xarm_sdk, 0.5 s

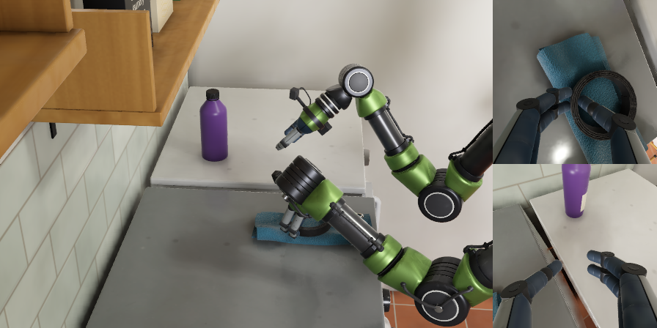R 629 -358 122, 56 -38 -74, -45 -89 11, 36, tips 0 -27 145, 12 26 147, -12 26 147. L 593 -108 39, 21 -32 -92, -50 -85 18, 8, tips 0 13 145, 12 -13 147, -12 -13 146. Camera 545 1277 970, 10 -87 -49, -99 -11 -1
right.set_servo_cartesian([628.8, -357.7, 121.9, 171.8, -41.9, -21.6])
right.set_gripper_position(244)
right.move_thumb(0.0, -27.3, 145.2)
right.move_index(11.5, 26.2, 146.5)
right.move_middle(-11.5, 25.7, 146.5)
left.set_servo_cartesian([592.6, -107.9, 39.5, 169.0, -19.7, -26.9])
left.set_gripper_position(56)
left.move_thumb(0.0, 12.8, 145.0)
left.move_index(11.5, -12.6, 146.5)
left.move_middle(-11.5, -12.6, 146.2)

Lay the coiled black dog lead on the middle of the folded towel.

right.set_servo_cartesian([628.9, -357.5, 121.9, 171.8, -41.9, -21.6])
right.set_gripper_position(245)
right.move_thumb(0.0, -27.6, 145.2)
right.move_index(11.5, 26.5, 146.5)
right.move_middle(-11.5, 26.1, 146.4)
left.set_servo_cartesian([593.3, -107.4, 38.7, 168.9, -19.7, -26.9])
left.set_gripper_position(103)
left.move_thumb(0.0, 17.2, 145.4)
left.move_index(11.5, -17.1, 146.6)
left.move_middle(-11.5, -17.3, 146.3)
